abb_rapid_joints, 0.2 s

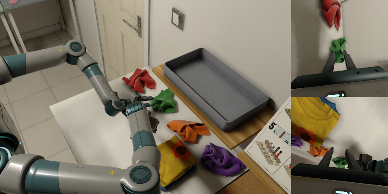R joints 99 46 -108 114 -107 58 -136, 647 -183 134, 37 21 -91, -49 87 0, 50. L joints 84 8 -116 92 20 -82 26, 774 6 72, 87 13 -47, 47 6 88, 34. Torso joints 674. Base. Camera 241 -784 1115, 37 58 -73, 84 -54 0
T_ROB_R: MoveAbsJ [98.6,45.8,-107.9,113.7,-106.9,57.7,-135.8], vmax, fine, tool0;
T_ROB_R: g_MoveTo 50.2;
T_ROB_L: MoveAbsJ [84.1,8.1,-116.2,91.7,19.7,-81.8,25.9], vmax, fine, tool0;
T_ROB_L: g_MoveTo 34.4;
Set_torso [674.4];
Set_base [0.0,0.0,0.0];

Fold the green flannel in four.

T_ROB_R: MoveAbsJ [98.6,45.8,-107.9,113.8,-106.9,57.7,-135.7], vmax, fine, tool0;
T_ROB_L: MoveAbsJ [84.1,8.1,-116.2,91.3,19.7,-81.5,25.8], vmax, fine, tool0;
